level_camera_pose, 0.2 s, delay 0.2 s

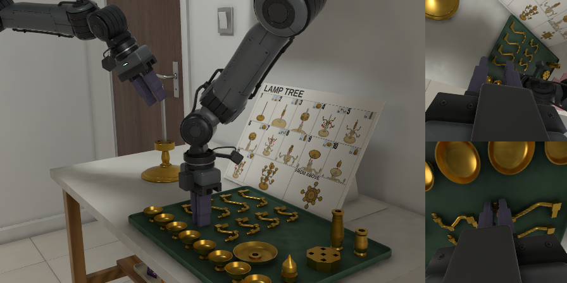R -34 431 999, 0 100 0, -55 0 84, 11. L -144 186 1183, 49 87 6, 74 -38 -55, 29. Base. Camera 450, -1 25 97, 100 2 0
R491608500500600500445500584011 L464546546549587506574462445029 B500500500

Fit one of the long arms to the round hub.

R491606500500600500445500584000
